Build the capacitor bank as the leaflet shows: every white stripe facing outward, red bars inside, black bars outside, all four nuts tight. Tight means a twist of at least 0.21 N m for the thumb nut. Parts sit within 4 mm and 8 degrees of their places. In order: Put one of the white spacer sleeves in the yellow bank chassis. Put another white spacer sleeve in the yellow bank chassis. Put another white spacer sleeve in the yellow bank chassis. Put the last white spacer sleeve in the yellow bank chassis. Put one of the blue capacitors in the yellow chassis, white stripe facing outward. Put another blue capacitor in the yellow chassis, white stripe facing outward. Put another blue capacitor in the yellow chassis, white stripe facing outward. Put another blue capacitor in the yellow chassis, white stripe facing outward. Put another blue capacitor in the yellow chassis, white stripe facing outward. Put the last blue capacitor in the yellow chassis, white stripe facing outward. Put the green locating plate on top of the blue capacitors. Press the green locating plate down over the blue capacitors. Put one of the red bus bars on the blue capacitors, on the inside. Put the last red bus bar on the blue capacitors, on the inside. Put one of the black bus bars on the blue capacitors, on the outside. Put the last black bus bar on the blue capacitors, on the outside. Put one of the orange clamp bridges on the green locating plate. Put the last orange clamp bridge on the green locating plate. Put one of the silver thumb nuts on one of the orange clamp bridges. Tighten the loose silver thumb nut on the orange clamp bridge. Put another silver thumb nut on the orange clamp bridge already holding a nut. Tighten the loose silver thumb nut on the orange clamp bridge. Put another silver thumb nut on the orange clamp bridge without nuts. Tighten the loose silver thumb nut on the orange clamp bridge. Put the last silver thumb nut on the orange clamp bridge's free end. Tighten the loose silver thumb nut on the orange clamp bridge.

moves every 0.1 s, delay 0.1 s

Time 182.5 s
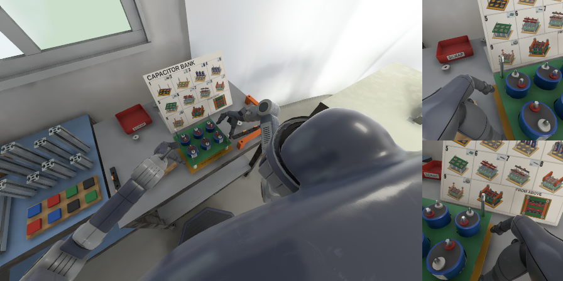C558 R515639361458587474450502587094t515491624i524598627m506602625r490540566l479539559e557629284 L460637325541587529561498421093t515509624i523402627m507398626r490460566l479461560e404615232 E467557

R499460499 L482461484499501503500e482484502
R499456499 L469469475499502505500e477485484
R499456498 L463473471499502505500e477486474
R500460498 L462474471499503505500e478484471
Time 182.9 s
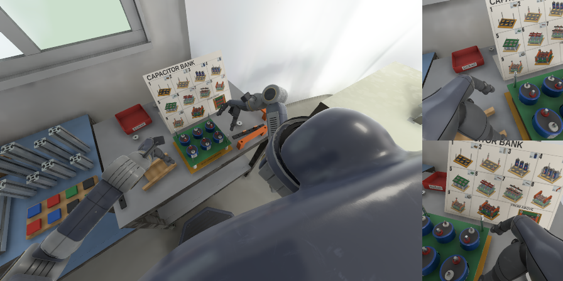C558 R515621361458587474450502587094t515491624i524598627m506602625r490540566l479539559e565624293 L449622316536589527560500420093t515509624i523402627m507398626r490460566l479461560e395608228 E467557

R501469499 L461474472499503506500e479482469
R500477499 L462474472499502506500e482481468
R500488499 L462474472499502505500e485481466
L462474471498502505500e487481464
